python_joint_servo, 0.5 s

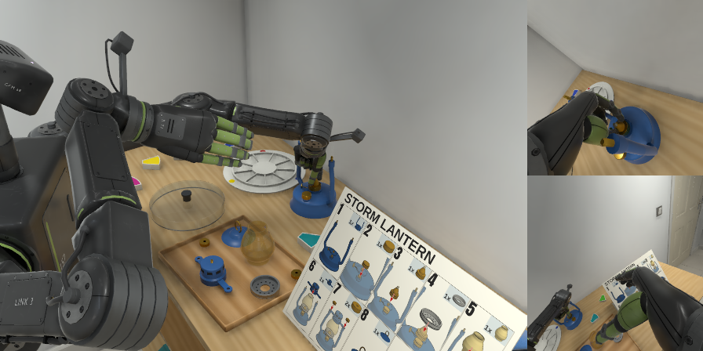R joints 118 34 -61 126 -104 93 -43, 378 -7 452, 34 73 -60, 91 -41 2, 96, tips 15 -12 123, 21 106 124, 4 106 125, -13 107 122, -28 104 102. L joints 88 35 -93 52 55 -96 105, 617 419 85, 0 0 -100, -3 -100 0, 0, tips 3 -37 124, 27 -57 125, 7 -45 69, -9 -41 62, -21 -40 56. Torso joints 358. Base. Camera 414 -817 870, 5 85 -53, 100 -7 -2
right.servo_j([2.067, 0.594, -1.066, 2.203, -1.816, 1.625, -0.751])
right.gripper.move(0.096)
right.move_thumb(0.015, -0.012, 0.123)
right.move_index(0.021, 0.106, 0.124)
right.move_middle(0.004, 0.106, 0.125)
right.move_ring(-0.013, 0.107, 0.122)
right.move_little(-0.028, 0.104, 0.102)
left.servo_j([1.530, 0.603, -1.618, 0.906, 0.965, -1.673, 1.833])
left.gripper.move(0.000)
left.move_thumb(0.003, -0.037, 0.124)
left.move_index(0.027, -0.057, 0.125)
left.move_middle(0.007, -0.045, 0.069)
left.move_ring(-0.009, -0.041, 0.062)
left.move_little(-0.021, -0.040, 0.056)
torso.move(0.358)
base.move(0.000, 0.000, 0.000)

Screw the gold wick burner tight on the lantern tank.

left.servo_j([1.529, 0.604, -1.618, 0.908, 0.964, -1.672, 1.834])
left.gripper.move(0.009)
left.move_thumb(0.017, -0.031, 0.124)
left.move_index(0.015, -0.064, 0.126)
left.move_middle(0.007, -0.045, 0.068)
left.move_little(-0.021, -0.040, 0.055)
